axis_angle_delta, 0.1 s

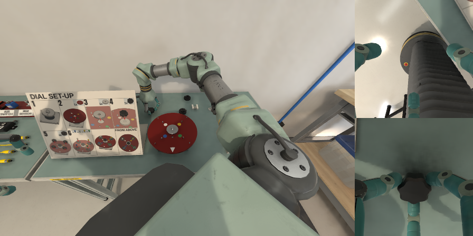R 598 -281 32, 0 0 -100, 65 -76 0, 38, tips 0 -26 146, 23 13 146, -24 14 146. L 432 198 240, 0 0 -100, 64 -77 0, 94, tips 0 55 147, 48 -27 147, -48 -27 146. Base. Camera 87 -53 537, 51 -45 -73, -66 -75 0

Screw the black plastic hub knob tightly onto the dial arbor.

right position: -0.2 -0.2 3.9; rotation: 0.00 0.02 1.00 3.3; gripper: 2.3; thumb: 0.0 1.0 -0.4; index: -1.3 -0.8 -0.6; middle: 1.3 -0.7 -0.5
left position: 0.0 0.0 0.0; gripper: 9.4; thumb: 0.0 0.0 0.0; index: 0.0 0.0 0.0; middle: -0.1 0.0 0.0
base: 0.0 0.0 0.0
